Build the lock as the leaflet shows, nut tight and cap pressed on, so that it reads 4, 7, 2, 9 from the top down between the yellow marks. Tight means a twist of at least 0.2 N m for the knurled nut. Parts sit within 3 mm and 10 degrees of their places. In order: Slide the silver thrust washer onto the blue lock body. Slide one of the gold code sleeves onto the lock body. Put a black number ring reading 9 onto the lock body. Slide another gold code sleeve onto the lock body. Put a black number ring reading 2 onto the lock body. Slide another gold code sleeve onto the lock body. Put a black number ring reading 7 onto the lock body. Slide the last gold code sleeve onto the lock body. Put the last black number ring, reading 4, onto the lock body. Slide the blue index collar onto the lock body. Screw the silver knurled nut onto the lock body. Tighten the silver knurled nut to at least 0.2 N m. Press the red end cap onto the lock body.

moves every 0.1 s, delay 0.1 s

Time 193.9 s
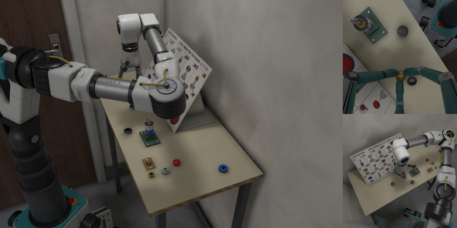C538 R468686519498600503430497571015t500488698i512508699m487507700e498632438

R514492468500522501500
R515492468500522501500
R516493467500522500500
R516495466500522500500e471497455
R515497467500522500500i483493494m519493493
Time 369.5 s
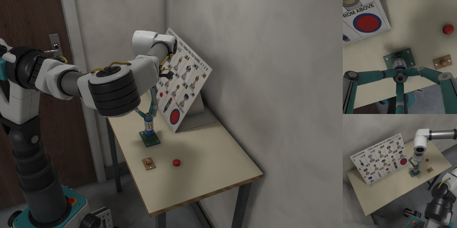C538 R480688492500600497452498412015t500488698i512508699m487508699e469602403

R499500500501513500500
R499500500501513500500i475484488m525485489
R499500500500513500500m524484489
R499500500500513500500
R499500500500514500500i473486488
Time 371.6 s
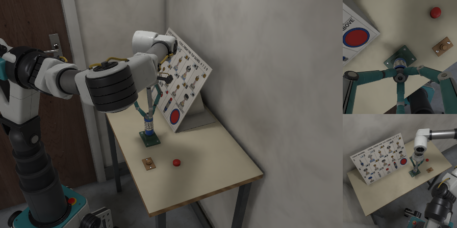C538 R481688492499600498427498432015t500487699i513506699m488509699e467599403

hold
hold
hold
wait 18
R499499499499506500500t500517495i478489491m519487492
R499499499499512500500t500516495i480489492m518488493e499500499
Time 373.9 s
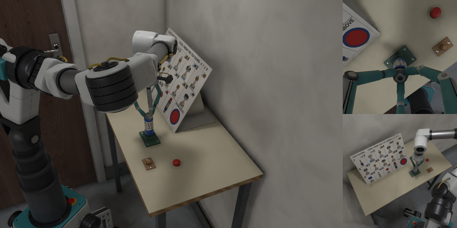C538 R481688492499600498426498432015t500487699i513506699m488509699e467599403

R499500500500517500500
R498500500500518500500t500515495i481490492m516488493
R498500499500519500500t500517494i478489491m519487491
R498499499500519500500t500516495i479490492m517487492
R499500499500519500500t500515495i480491492m516488493
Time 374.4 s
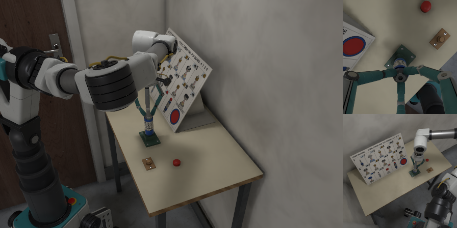C538 R482688492498600498412498452015t500487699i513505699m489510699e467598403

R499500500500519500500
R498500500500519500500t500516494i478489491m518486491
R498500500500518500500i479490491m517487492
R498500499500513500500
Rt500515495
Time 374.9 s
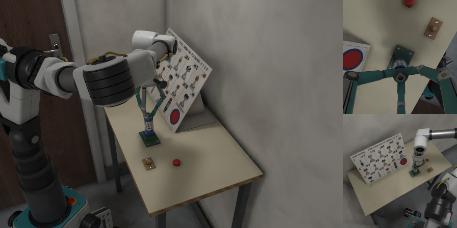C538 R482688492498600499403498475015t500487699i514506699m489510699e466596404

Ri480491492m515488493
Rt500516494i478489491m518486491
Rt500514495i480491492m516488493
hold
hold
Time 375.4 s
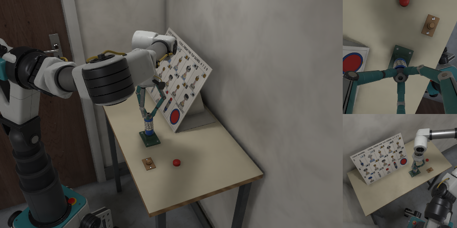C538 R482688492498600499402498480015t500487698i513506699m489509699e466595404

R499499500500506500500
R498499500500512500500t500517494i478489491m518487491
R498499500500517500500t500515495i481490492m516488493
R498499500500518500500e499497500
R498499500500519500500t500516495i478490491m518486492
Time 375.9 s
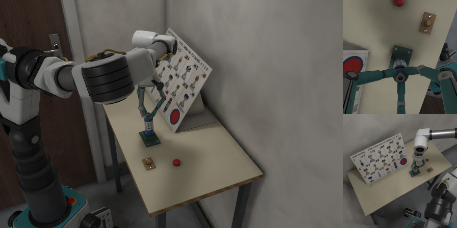C538 R482688491498600499400497494015t500487698i514505699m489510699e465594404

R499500500500519500500t500514495i479492492m515487493
R499499500500519500500t500515495i478491492m516487493
R499499500500519500500
R498499500500519500500i480491492m515487493
R498499500500518500500
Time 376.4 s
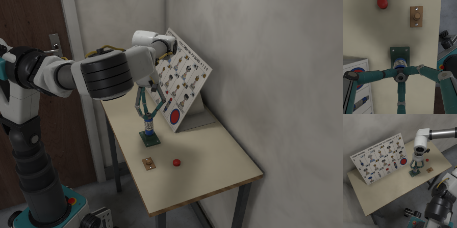C538 R483688491497600500402497521015t500488698i514505699m490510699e465591405

R498499499500513500500t500516495i477490491m517485492
Rt500518493i474488489m519484490
Rt500520493i471487488m522482489
R498499500
Rt500517494i475490490m517485491
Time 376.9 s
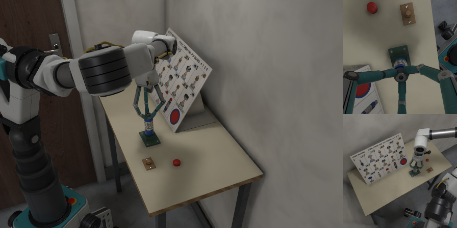C538 R483688491498600501406498534015t500488698i515504699m491511699e464590405

Rt500519493i472488489m520483490
Rt500520493i471488488m521483489
R498499500499502500500t500517494i475490490m518485491
R498499500499507500500t500515495i478491492m515486493
R498499500500513500500t500514495i479492492m514487493
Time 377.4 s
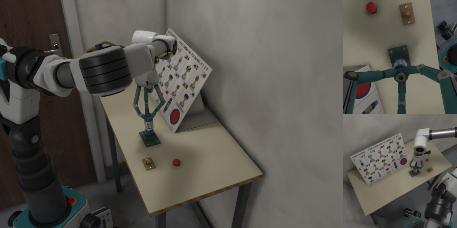C538 R483688491498600500407498535015t500488698i515505699m490510699e464590405

R498499500500517500500
R498498500500518500500t500516495i476490491m516485492
R498498500500519500500t500518494i473489490m518484491
R499498500500519500500t500520492i471488487m520482489
R499499499500519500500e497497500
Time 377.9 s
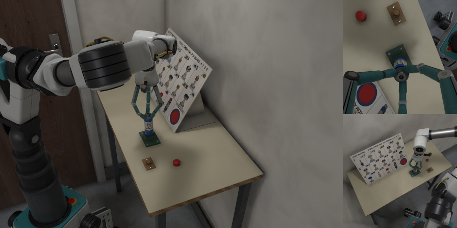C538 R483688490498600501419498559015t500488698i517503699m493512698e464587407

R499499500500519500500i469489488
R499498500501519500500t500519493
R498498500501518500500
hold
Rm515480491
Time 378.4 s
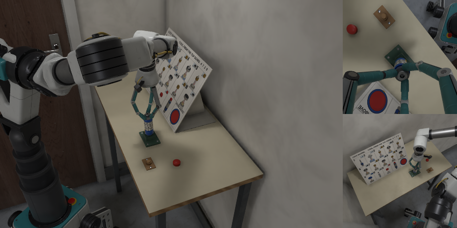C538 R483688489498600501436498576016t500489698i519499699m497513697e463585408

hold
R497498501501501500500
hold
hold
hold
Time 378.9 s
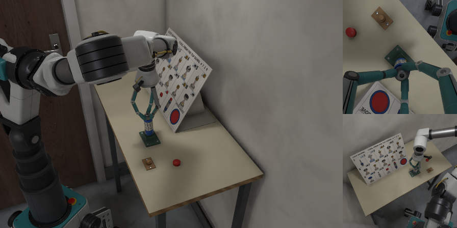C538 R483688489498600501438498578016t500489698i519499699m498513697e462584408

hold
R498499500500500500500
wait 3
Rt500517494i471491489m513485492
Rt500507498i485498496m503492498
Rt500497501i497504501m494498502
Rt500494501i499506500m490500502
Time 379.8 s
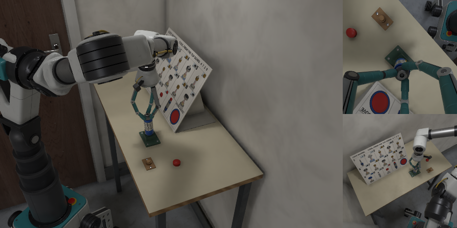C538 R484688489498600500438498578018t500488698i521499699m498513697e463584409

Rt500490501i502508500m486502502
Rt500489500i502508499m486501501
Rt500493500i500508499
Ri500505500m495498500
hold
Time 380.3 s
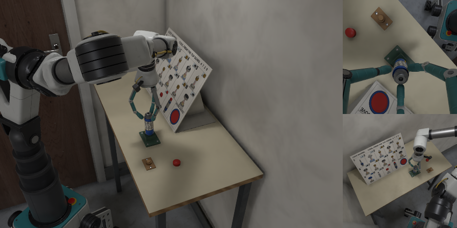C538 R483688489498600501438498578038t500475699i523511699m479513699e463584408

Ri499501500
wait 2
R497498502501495500500
R496498504501486500500
R496498503501469500500
R498499502500453499500
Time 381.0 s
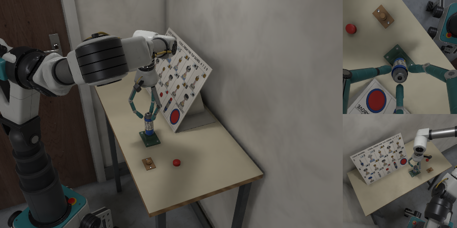C538 R483688490497600501431497572038t500475699i522513699m478512699e463585408

R498499501500442499500
R499499500500438499500
R499498500499437500500
R498498500499436500500
R498498500499436500500
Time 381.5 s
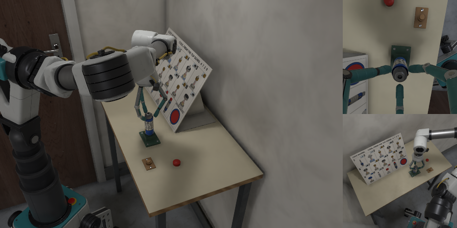C538 R482688492498600499401498486038t500475699i522513699m478512699e467595405

R498498500500436499500e505520493
R498499500500436499500
R498499500500436499500
R499499500499436500500
R499498500500437500500
